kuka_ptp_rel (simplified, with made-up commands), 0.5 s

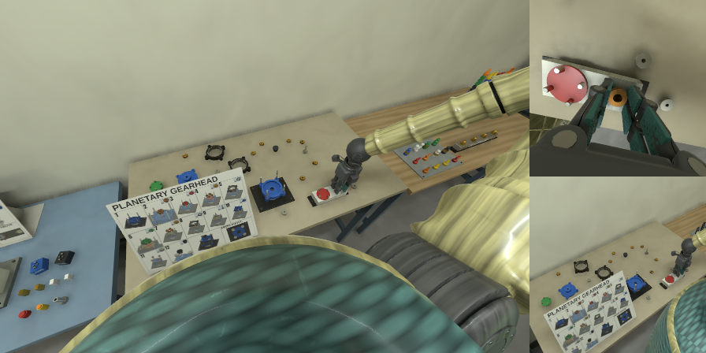R joints 149 64 -14 125 -99 -38 47, 452 -515 54, 1 0 -100, -5 -100 0, 26. Torso joints 799. Base. Head -21 53. Camera 119 -28 788, 55 -22 -80, -37 -93 0

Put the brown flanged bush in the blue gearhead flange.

PTP_REL {A1 1.79, A2 -3.72, A3 4.19, A4 3.73, A5 3.78, A6 -3.01, A7 2.51}
GRIP(0.3)
